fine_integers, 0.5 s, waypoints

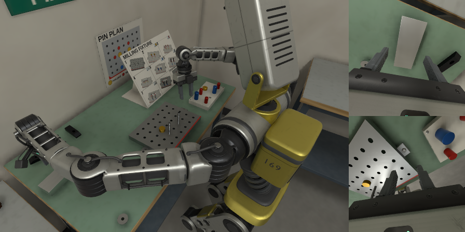R 429 -142 109, -21 6 -98, -28 -96 0, 46. L 524 490 76, 0 0 -100, 96 27 0, 83. Base. Camera -83 535 740, 48 -56 -67, -74 -67 2
42940,-14172,10886,-30576,4364,3366,4599,52409,48981,7594,18932,25024,-23,8254,0,0,0

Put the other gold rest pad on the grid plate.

45447,-34189,9346,-30959,5505,80,4499,52405,48978,7608,18934,25028,-11,8254,-1,-2,-3
